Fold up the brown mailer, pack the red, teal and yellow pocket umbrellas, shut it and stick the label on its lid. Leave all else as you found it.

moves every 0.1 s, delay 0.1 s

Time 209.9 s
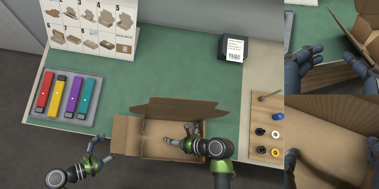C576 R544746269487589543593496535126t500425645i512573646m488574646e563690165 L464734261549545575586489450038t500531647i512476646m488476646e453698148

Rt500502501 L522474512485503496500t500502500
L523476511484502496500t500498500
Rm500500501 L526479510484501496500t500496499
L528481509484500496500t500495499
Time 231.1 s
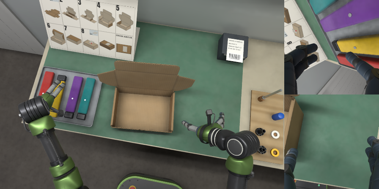C576 R561716278509587549598483511126t500425645i512574646m488574647e568696173 L408726316515569570437562453054t500536646i512465647m488465647e446693207

L484500501491517514500
L484499502491517514500
L484500501491518514500
L484500501490518513500
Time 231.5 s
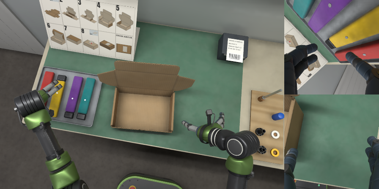C576 R561716278509587549598483511126t500425645i512574646m488574647e568696173 L403727317516579560419545462054t500536646i512465647m488465647e443690212

L484500501489517513500
L485500502489517513500
L486500501488517512500
L487499502488517512500
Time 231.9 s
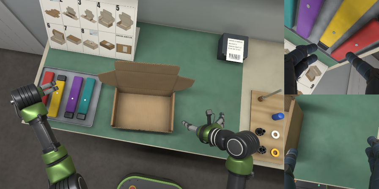C576 R561716278509587549598483511126t500425645i512574646m488574647e568696173 L397727318515588546407528476054t500536646i512465647m488465647e441688217

L487499501487517511500
L487499501486517511500
L487499501486517510500
L488500501485516509500
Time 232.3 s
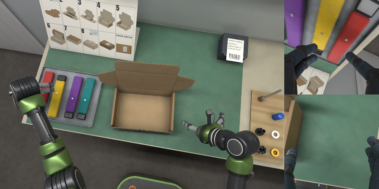C576 R561716278509587549598483511126t500425645i512574646m488574647e568696173 L392728318511595529401513492054t500536646i512465647m488465647e439684224

L488500501485516509500
L489499501485514508500
L490499500486513507500
L493499500489510505500
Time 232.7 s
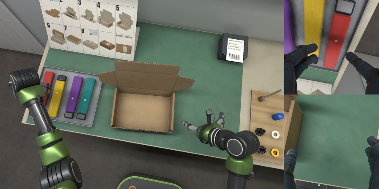C576 R561716278509587549598483511126t500425645i512574646m488574647e568696173 L388728318505599510400504509054t500536646i512465647m488465647e437679230

L495499500492508504500
L498499500495505502500
L499499499
hold
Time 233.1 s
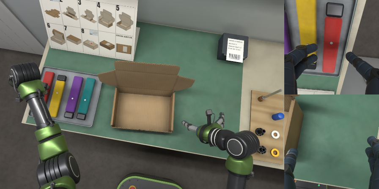C576 R561716278509587549598483511126t500425645i512574646m488574647e568696173 L386729318501600501402501518054t500536646i512465647m488465647e436676234

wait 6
L501498498
hold
hold
hold
L504500499500500501500t500497500i500503500m500503500
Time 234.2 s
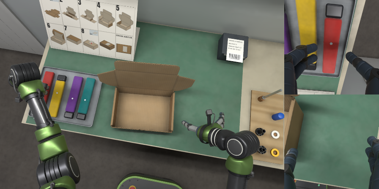C576 R561716278509587549598483511126t500425645i512574646m488574647e568696173 L386729318501600500402501518054t500536646i512465647m488465647e436676234

L508502498500500502500t500496499i500504499m500504499
L512504498t500497500i500503500m500503500
L515505497501500503500t500495499i500504499m500504499
L518506497501500503500t500500501i500501500m500501500
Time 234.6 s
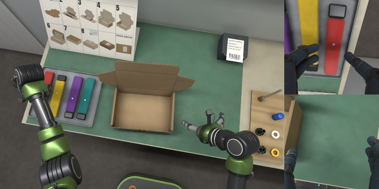C576 R561716278509587549598483511126t500425645i512574646m488574647e568696173 L388730318499600500402499518047t500533645i512468647m488468647e437677234

L521508495501500504500t500501500i500499500m500499500
L523509495501500504500
L523510495500500504500i500499500m500499500
L523510495500500504500
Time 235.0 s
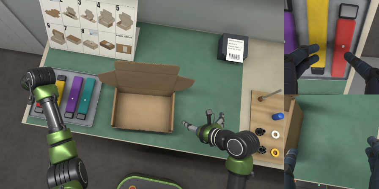C576 R561716278509587549598483511126t500425645i512574646m488574647e568696173 L395733316495600501402495518047t500533645i512469647m488468646e441680231

L521511494500500504500
L517514495
L511517496
L506519498
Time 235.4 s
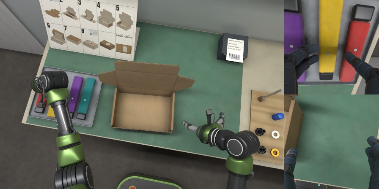C576 R561716278509587549598483511126t500425645i512574646m488574647e568696173 L401737315491600501402491518047t500533645i512468647m488468646e445683227

L503519499
L501515499
L501511499501500501500
L500506499
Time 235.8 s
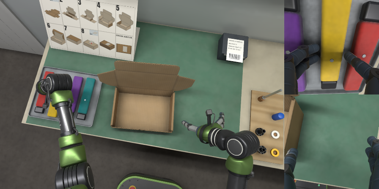C576 R561716278509587549598483511126t500425645i512574646m488574647e568696173 L402743315491600501402491518047t500533645i512468647m488468646e446683227

hold
L500501499500500500500
hold
hold
L501500499t500497500i500504500m500504500
